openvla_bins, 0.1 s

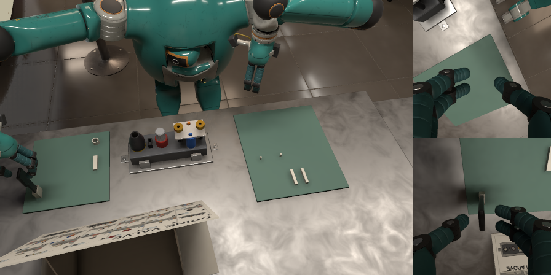R -462 83 782, -1 57 82, 99 -13 10, 33, tips 0 -26 146, 12 24 146, -12 25 146. L 133 -153 868, 0 57 82, 38 -76 53, 30, tips 0 24 145, 12 -23 146, -12 -23 147. Base. Camera 821, 1 -57 -82

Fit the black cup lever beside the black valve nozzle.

128 129 129 128 128 128 68 128 128 128 128 128 128 128 128 128 128 128 128 128 128 128 61 128 128 128 128 128 128 128 128 128 128 128 128
